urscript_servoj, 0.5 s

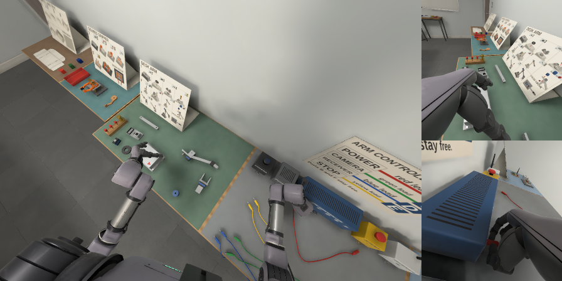R joints -3 5 87 -31 -92 127, 366 -425 832, 25 -10 -96, -51 -86 -4, 0, tips 14 38 107, 22 55 109, 5 45 63, -12 43 56, -28 41 50. L joints -28 19 132 -13 -70 103, 364 370 992, 54 -29 -79, -28 -95 15, 96, tips 15 12 123, 26 -105 124, 5 -106 125, -16 -106 122, -40 -102 103. Torso joints 565. Base. Head 17 66. Camera 216 18 1655, 39 12 -91, 29 -96 0
servoj([-0.0477, 0.0925, 1.5231, -0.5463, -1.5979, 2.2218]) # right
rq_move(255) # right
set_thumb([0.014, 0.038, 0.107]) # right
set_index([0.022, 0.055, 0.109]) # right
set_middle([0.005, 0.045, 0.063]) # right
set_ring([-0.012, 0.043, 0.056]) # right
set_little([-0.028, 0.041, 0.050]) # right
servoj([-0.4913, 0.3297, 2.3102, -0.2252, -1.2191, 1.8051]) # left
rq_move(0) # left
set_thumb([0.015, 0.012, 0.123]) # left
set_index([0.026, -0.105, 0.124]) # left
set_middle([0.005, -0.106, 0.125]) # left
set_ring([-0.016, -0.106, 0.122]) # left
set_little([-0.040, -0.102, 0.103]) # left
set_torso([0.565])
set_base([0.000, 0.000, 0.0000])
set_head([0.2981, 1.1457])

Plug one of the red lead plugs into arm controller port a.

servoj([-0.0068, 0.0931, 1.4922, -0.5476, -1.5919, 2.2170]) # right
set_thumb([0.019, 0.059, 0.094]) # right
set_index([0.020, 0.033, 0.092]) # right
servoj([-0.4779, 0.3267, 2.3053, -0.2231, -1.2228, 1.7993]) # left
set_base([0.000, 0.000, 0.0004])
